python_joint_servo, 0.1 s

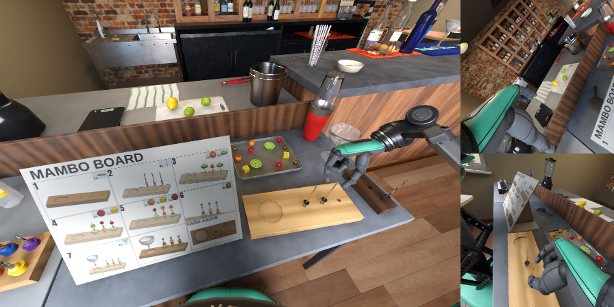R joints 24 59 -12 94 108 -96 -37, 378 -297 134, -43 22 -87, 43 90 2, 17, tips 15 25 125, 15 69 125, 7 44 74, -10 40 66, -22 39 60. L joints 84 121 -39 123 115 -67 -7, 320 422 454, 35 10 -93, -91 28 -31, 96, tips 15 12 123, 21 -106 124, 4 -106 125, -13 -107 122, -28 -104 102. Torso joints 332. Base. Head 0 42. Camera 103 0 512, 71 0 -70, 0 -100 0
right.servo_j([0.414, 1.034, -0.216, 1.634, 1.893, -1.683, -0.652])
right.gripper.move(0.017)
right.move_thumb(0.015, 0.025, 0.125)
right.move_index(0.015, 0.069, 0.125)
right.move_middle(0.007, 0.044, 0.074)
right.move_ring(-0.010, 0.040, 0.066)
right.move_little(-0.022, 0.039, 0.060)
left.servo_j([1.459, 2.116, -0.677, 2.140, 2.007, -1.163, -0.121])
left.gripper.move(0.096)
left.move_thumb(0.015, 0.012, 0.123)
left.move_index(0.021, -0.106, 0.124)
left.move_middle(0.004, -0.106, 0.125)
left.move_ring(-0.013, -0.107, 0.122)
left.move_little(-0.028, -0.104, 0.102)
torso.move(0.332)
base.move(0.000, 0.000, 0.000)
head.move(-0.001, 0.732)

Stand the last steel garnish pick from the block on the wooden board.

right.servo_j([0.450, 1.085, -0.183, 1.659, 1.943, -1.707, -0.590])
right.gripper.move(0.016)
right.move_thumb(0.015, 0.025, 0.124)
right.move_middle(0.006, 0.044, 0.074)
right.move_little(-0.021, 0.039, 0.060)
left.servo_j([1.460, 2.117, -0.677, 2.141, 2.007, -1.163, -0.120])
base.move(0.000, 0.000, -0.001)
head.move(-0.004, 0.730)
